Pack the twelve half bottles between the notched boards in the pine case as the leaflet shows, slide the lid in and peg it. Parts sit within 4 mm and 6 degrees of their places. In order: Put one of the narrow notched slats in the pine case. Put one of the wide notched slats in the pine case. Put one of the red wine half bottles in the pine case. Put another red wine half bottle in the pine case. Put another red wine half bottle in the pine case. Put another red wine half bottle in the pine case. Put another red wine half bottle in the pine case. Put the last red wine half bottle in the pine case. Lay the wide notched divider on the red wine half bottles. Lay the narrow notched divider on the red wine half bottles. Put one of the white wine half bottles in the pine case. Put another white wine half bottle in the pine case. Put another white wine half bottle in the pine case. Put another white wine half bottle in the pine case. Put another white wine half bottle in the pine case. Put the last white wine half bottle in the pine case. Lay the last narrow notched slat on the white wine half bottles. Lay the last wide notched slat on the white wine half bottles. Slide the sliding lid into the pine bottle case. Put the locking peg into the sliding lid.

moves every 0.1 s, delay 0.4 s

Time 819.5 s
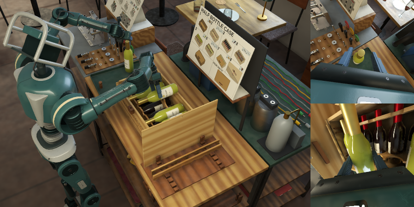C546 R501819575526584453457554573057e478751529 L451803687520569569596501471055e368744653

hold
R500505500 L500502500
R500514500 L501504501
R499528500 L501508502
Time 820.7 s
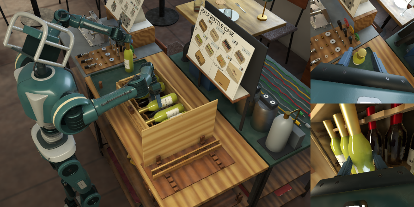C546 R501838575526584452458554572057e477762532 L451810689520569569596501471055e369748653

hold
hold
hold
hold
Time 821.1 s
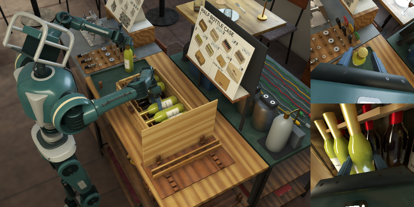C546 R502843575526584452458554573064e476765533 L452815690520569569596501471050e371751653

hold
hold
R500499501
R499496503 L500495500
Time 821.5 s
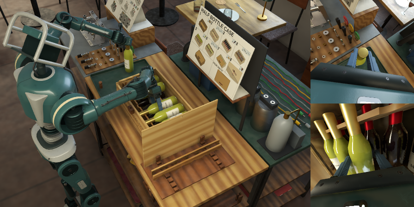C546 R501843575526584452458554573066e476765533 L452815690520569569596501471026e371751653

R497491505 L500488500
R495480507 L500474500
R494468509 L500461500
R495457508501501500500 L499449500e492477497
R495450505502502501518 L498442500e492474496
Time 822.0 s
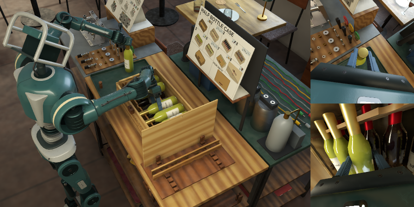C546 R501842576526584452458554573064e476765534 L452815690520569569596501471026e371751653

R494448505506506504500 L499438497501500498500e491475495
R491452507511512507500 L500441492500500496500e490478495
R487456511515517511500 L502449480498501490500e486482497
R484457514518521513500 L505457467497502485500e482485499
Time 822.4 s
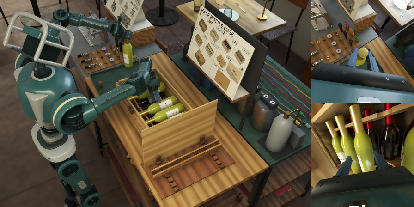C546 R499827580526584453459554574064e475755534 L451798691520570569596501471026e367741652

R483458517518524514500 L504466453495502481500e479490501
R484457520518525515500 L503471444494502479500e478493501
R483459520518524515500 L503476439493503478500e482496501
R483457521518524515500 L504476438493504478500e486496500
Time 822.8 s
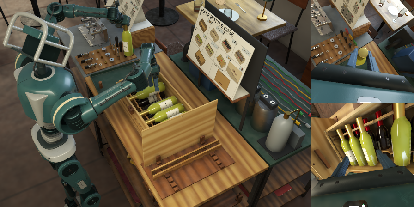C546 R494806584506594466469534589082e478746527 L452775685528570566595491470026e361733651

R482456522517524516500 L504477437492504479500e491495499
R483455524516524517500 L503479436492504479500e496495498
R485454525516524517500 L501479437492504479500e498496499
R486456523515522516500 L499480442492505481500e500496498
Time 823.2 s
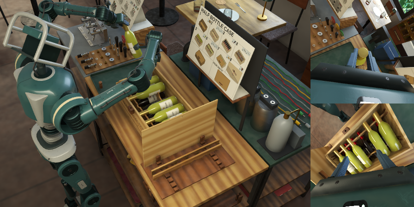C546 R488790591481598493497507600082e479743523 L453764664548564559588463469026e354732651

R489463518512518513500 L499483455493504484500e502496498
R492473513509512509500 L500488470495503488500e503499499
R496485508506507505500 L500494485497501493500e502499499
R498495503 L500497495
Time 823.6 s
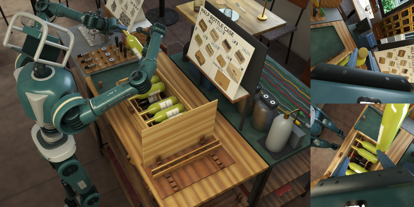C546 R481770601461588527534486593082e481740517 L454755636570552549570435470026e352730650

hold
hold
R499500500500500500500 L500498500
hold
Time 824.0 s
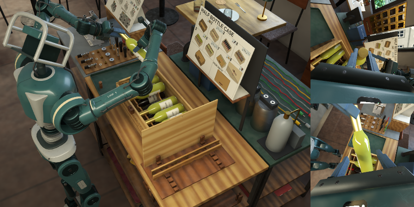C546 R477758607456576548555480581082e482739513 L453751622579544542558423472026e353728649

hold
R498504501500500501500
R495508503
R492514506500500501500
R489519509500500501500
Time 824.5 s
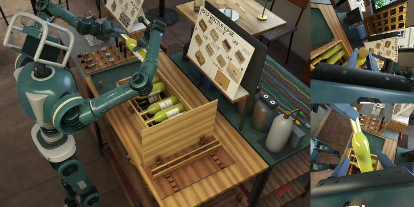C546 R477758608456576548555480581082e482739513 L453751622579544542558423472026e353728649

R488520510500500502500
R489516509
R493510506
R496504503501500500465
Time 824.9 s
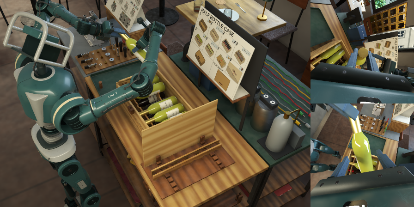C546 R475762609455576548555481581082e482741514 L453751622579544542558423472026e353728649

hold
hold
R500500499
hold
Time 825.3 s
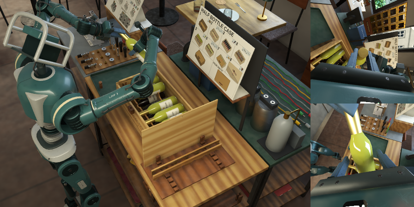C546 R471769613454575548555482581082e483744516 L453751622579544542558423472026e353728649

hold
L500498500499500497514
hold
R499499500500500500500
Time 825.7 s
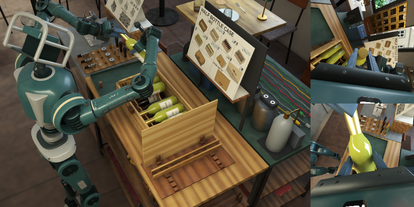C546 R471769613454574548555481581057e483745515 L453751622579544542558423472026e353728649

hold
R500497499
R504499498 L496500498
R507503496500499499500 L491498497
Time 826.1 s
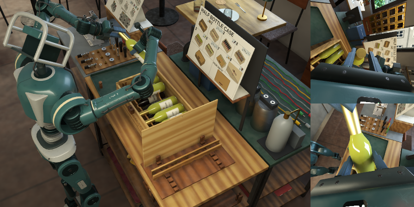C546 R470770613454575548555482581057e483745515 L453750622580543541556422473040e353728650

R511511492499496497500e501501497 L483498500499499502500
R514518488499492494500 L475501507498497505500
R515523486498487490500 L469509524496494510500
R514528484496481486500 L465517540493491513500
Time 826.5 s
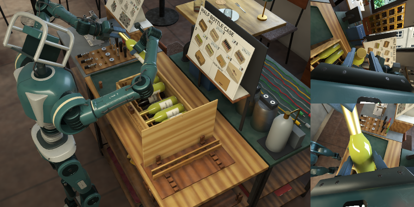C546 R471770613454574548556482581057e483745515 L453750622580543541556422473040e352728650

R513530484495478484500 L464523550492490515500e466518506
R513531484495477483500 L465526553492490516500e468518505
R515531482495477482500 L466527554492491515500e472521504
R515531481495476482500 L467529554492491514500e476521503
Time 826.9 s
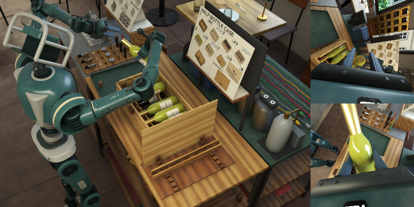C546 R477778608455579541544479588057e484747515 L443751626575550544563425478040e344730651

R514529483495476483500 L467528552493491512500e479519501
R514529484495476483500 L468526548493492511500e483516500
R513529484495478483500 L476520536495495508500
R512530484496480484500 L485512524497497505500
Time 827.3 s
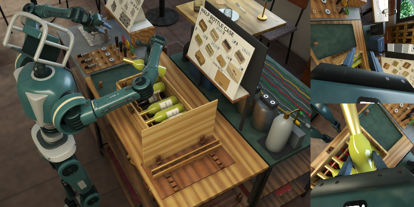C546 R483792602467592521505480598057e483749518 L428762649555570545580440497040e330739653

R510528488497484488500 L493505511499498503500
R507524493498490493500
R503517497499495496500
R500509499
